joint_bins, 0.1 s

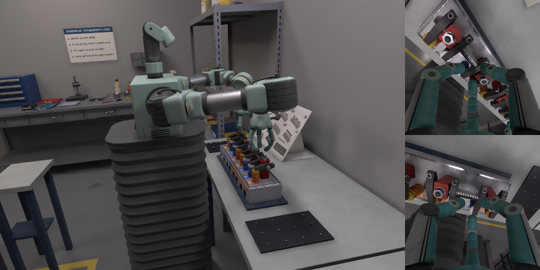R joints 100 33 -101 118 -115 98 -21, 423 -121 201, 0 0 -100, -25 -97 0, 30, tips 0 -23 146, 20 12 146, -20 11 146. L joints 93 31 -91 117 -123 109 44, 424 103 203, 0 0 -100, 99 -13 0, 31, tips 0 23 147, 20 -12 146, -21 -11 147. Torso joints 461. Base. Camera 34 -1056 625, 15 93 -34, 98 -18 -6

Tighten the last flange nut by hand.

132 133 123 130 131 124 91 55 128 128 128 128 128 128 128 128 128 123 123 134 126 122 136 172 55 128 128 128 128 128 128 128 128 128 128 128 128 128
